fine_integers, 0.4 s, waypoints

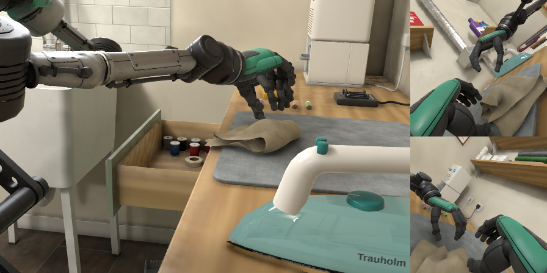R 604 148 285, 38 51 -77, 46 62 63, 42, tips 15 18 124, 21 75 125, 4 75 126, -12 76 121, -27 77 109. L 612 253 223, 41 -57 -72, -40 60 -70, 46, tips 15 -16 124, 21 -78 125, 4 -78 126, -13 -78 122, -27 -80 109. Camera 607 -720 471, -13 94 -31, 99 15 3
60402,14777,28532,8741,26362,9458,4183,1484,1832,12445,2081,7525,12550,358,7504,12550,-1233,7559,12131,-2748,7726,10935,61170,25276,22256,-8010,25886,-10432,4644,1495,-1622,12415,2096,-7781,12535,386,-7750,12559,-1253,-7842,12195,-2737,-7962,10931

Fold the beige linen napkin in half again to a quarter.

60393,14778,28556,8741,26362,9461,4178,1486,1770,12442,2078,7528,12548,361,7508,12547,-1230,7518,12126,-2743,7742,10934,62498,22991,23572,-8218,26657,-9114,7252,1495,-322,12415,2096,-9081,12535,386,-9050,12559,-1253,-9142,12195,-2737,-9062,10831
